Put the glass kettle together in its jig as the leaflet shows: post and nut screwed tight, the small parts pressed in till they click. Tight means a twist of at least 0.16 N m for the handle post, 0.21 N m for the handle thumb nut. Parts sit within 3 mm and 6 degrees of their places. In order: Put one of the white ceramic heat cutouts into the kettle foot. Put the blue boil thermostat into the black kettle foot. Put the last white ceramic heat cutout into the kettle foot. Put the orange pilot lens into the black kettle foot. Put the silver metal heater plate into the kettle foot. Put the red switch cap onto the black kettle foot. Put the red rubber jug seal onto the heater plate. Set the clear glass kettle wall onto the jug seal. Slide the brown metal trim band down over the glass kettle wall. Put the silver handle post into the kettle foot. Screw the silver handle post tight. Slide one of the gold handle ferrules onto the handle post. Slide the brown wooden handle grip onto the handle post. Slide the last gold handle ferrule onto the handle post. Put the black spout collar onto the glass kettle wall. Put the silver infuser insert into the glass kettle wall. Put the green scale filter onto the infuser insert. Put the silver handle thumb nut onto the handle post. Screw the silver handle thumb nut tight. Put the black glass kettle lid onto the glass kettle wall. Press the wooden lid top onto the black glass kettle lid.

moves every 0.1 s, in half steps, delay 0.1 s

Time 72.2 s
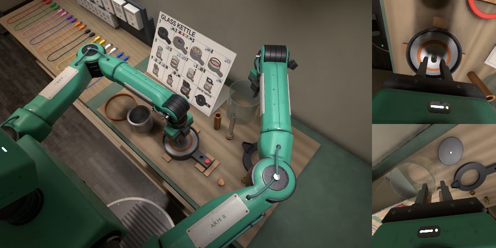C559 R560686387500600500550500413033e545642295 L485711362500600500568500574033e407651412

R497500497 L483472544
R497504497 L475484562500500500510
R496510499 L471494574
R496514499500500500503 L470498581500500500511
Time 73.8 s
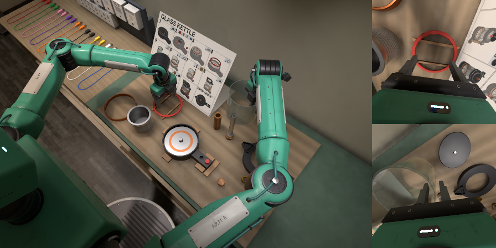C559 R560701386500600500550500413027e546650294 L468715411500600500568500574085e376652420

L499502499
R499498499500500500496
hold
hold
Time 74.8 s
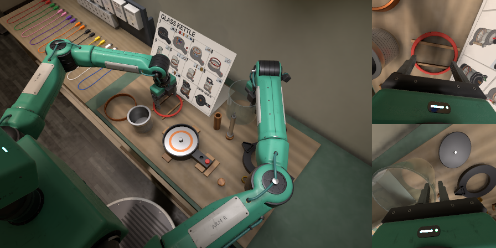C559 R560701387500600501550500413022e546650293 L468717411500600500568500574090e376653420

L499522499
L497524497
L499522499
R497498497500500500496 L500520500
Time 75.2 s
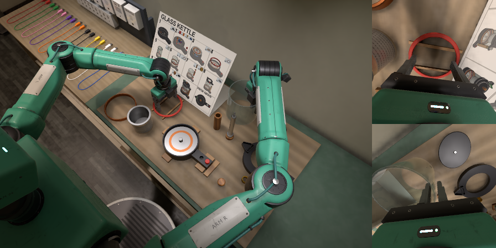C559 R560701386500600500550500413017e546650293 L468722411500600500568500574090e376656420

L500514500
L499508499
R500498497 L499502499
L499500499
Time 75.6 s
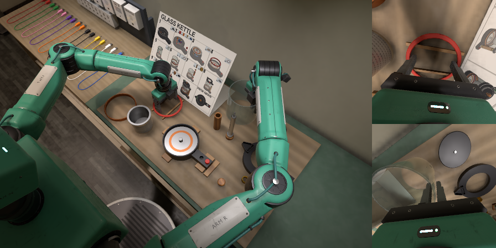C559 R559701386500600500550500413013e546650293 L468725412500600500568500574090e376657420

hold
hold
R499498499500500500497 L499498499500500500505
R499498499500500500507
hold
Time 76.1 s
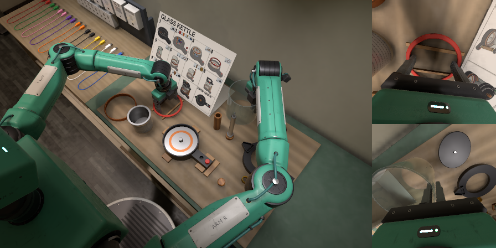C559 R560701386500600500550500413010e546650294 L468725412500600500568500574095e376657420

R498498496
L500498497500500500504
hold
R499498499500500500503
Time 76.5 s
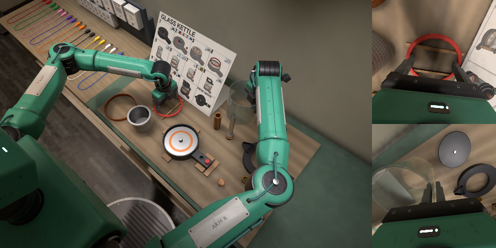C559 R559701386500600500550500413010e546650293 L468725412500600500568500574098e376657420

hold
R499498499500500500495
hold
hold
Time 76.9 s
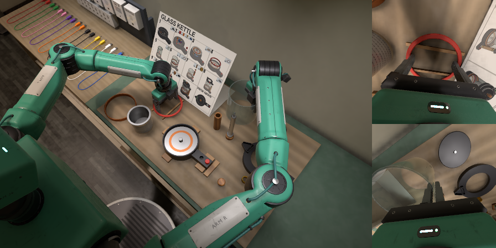C559 R559701386500600500550500413007e546650294 L468725412500600500568501574098e376657420

hold
R500498497501500499493 L499498499500500500505
hold
R499498499
hold
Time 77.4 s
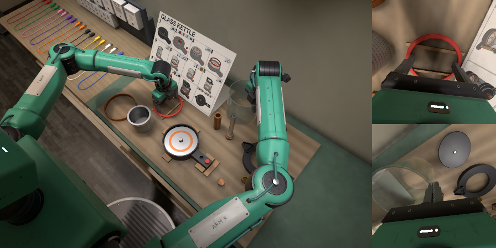C559 R560701386500600500550500413004e546650293 L468725412500600499568501574099e376657420

hold
L499498499501500499506
hold
hold
hold
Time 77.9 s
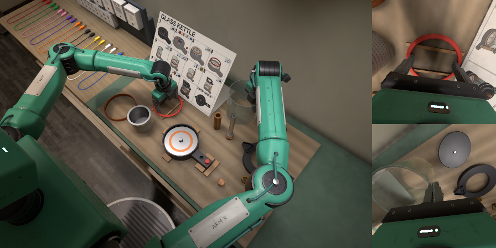C559 R560701386500600500550500413004e546650293 L468725412500600500568500574100e376657420

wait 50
L500496497
L500494497
L500490497
L500486497
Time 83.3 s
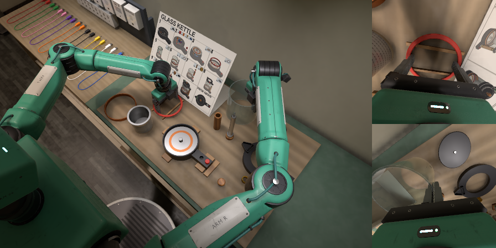C559 R560701386500600500550500413004e546650293 L468724411500600500568500574100e376656420

L500482497
L500480497
L500480497
L500482497
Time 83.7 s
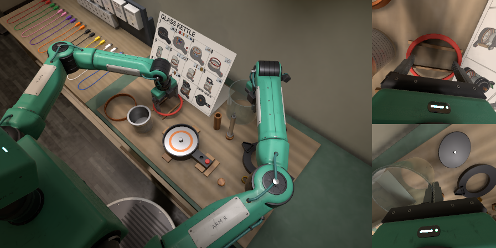C559 R560701386500600500550500413004e546650293 L468720411500600500568500574100e376655420

L497488497
L499492499
hold
hold
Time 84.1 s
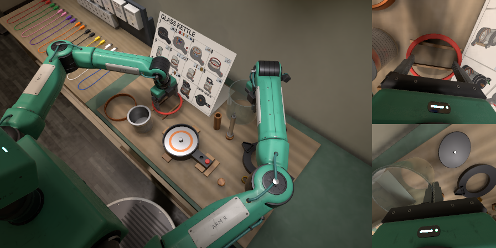C559 R560701386500600500550500413004e546650293 L468719411500600500568500574100e376654420

hold
L503494491
L509490484
L520484473
L529480461
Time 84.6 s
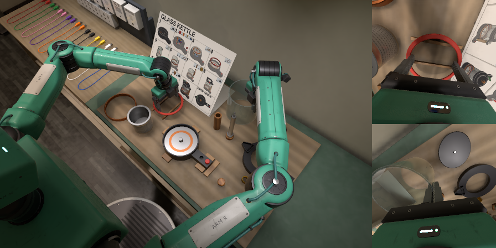C559 R560701386500600500550500413004e546650293 L471717408500600500568500574100e378654420

L537474449
L541472442
L539472435
L535476434
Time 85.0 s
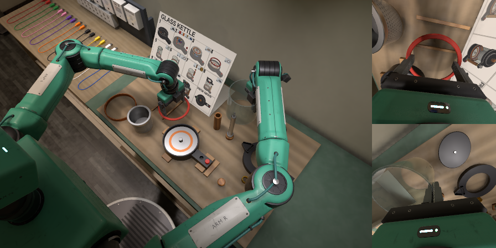C559 R560701386500600500550500413004e546650293 L479712397500600500568500574100e388652418

L526482429e548490487
L515488423e544490489
L508494419
L505500419
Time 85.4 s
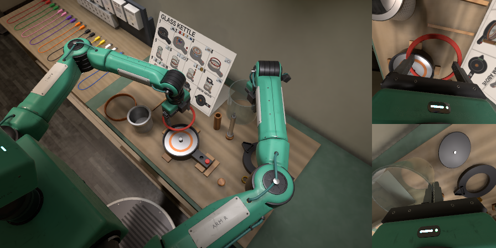C559 R560701386500600500550500413004e546651293 L483710381500600500568500574100e397650416

L509496423
L506504426
L504508438
L500512453
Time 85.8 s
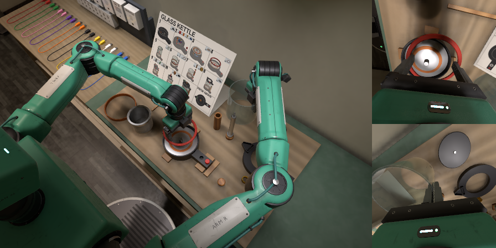C559 R560701386500600500550500413004e546650293 L485711366500600500568500574100e405651413

L499514472
L498516484
L497512494
L499508499
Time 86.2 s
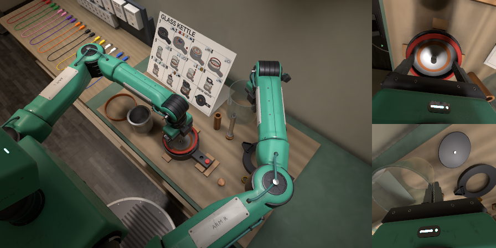C559 R560701386500600500550500413004e546650293 L485714362500600500568500574100e407653412

hold
L499500499
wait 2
L497500500
L497502500
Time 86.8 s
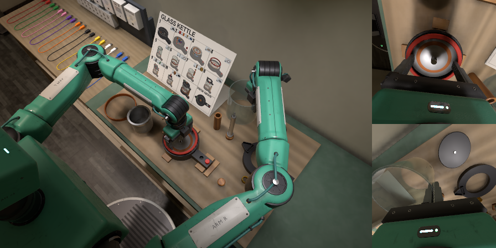C559 R560701386500600500550500413004e546650293 L485715362500600500568500574100e407653412

L496504499
L497506497
L499508499
L500508500
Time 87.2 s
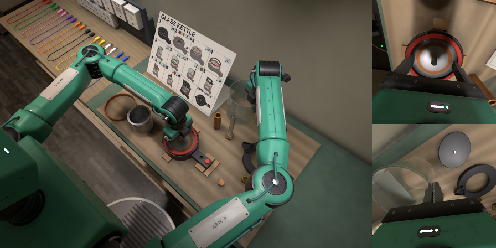C559 R560701386500600500550500413004e546650293 L485716361500600500568500574100e407654412

L500506500
L499506499
L499506499
L499508499
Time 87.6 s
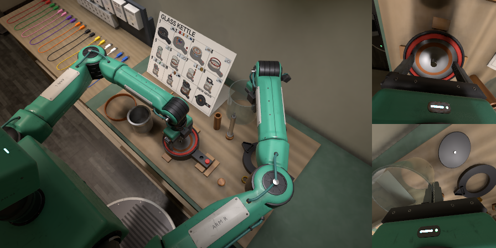C559 R560701386500600500550500413004e546650293 L485718362500600500568500574100e407655412

hold
L499498499
hold
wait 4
L497498500500500500490
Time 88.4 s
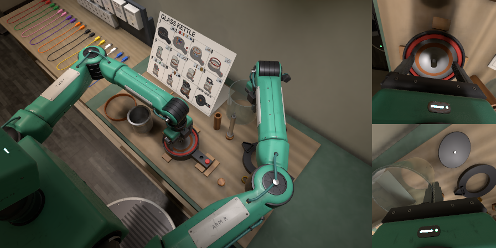C559 R560701386500600500550500413004e546650293 L485718362500600500568500574100e407655412

L497496500500500500490
L499496499500500500493
hold
hold
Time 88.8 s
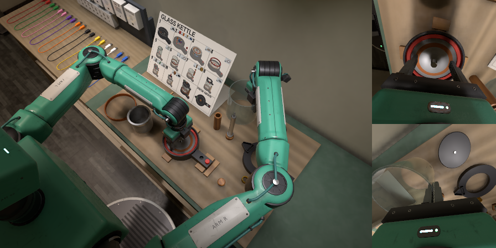C559 R560701386500600500550500413004e546650293 L485718362500600500568500574084e407655412

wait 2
R499496499 L499494499
R499494499 L499486499
R499488499 L499472499
R499478499 L496462499
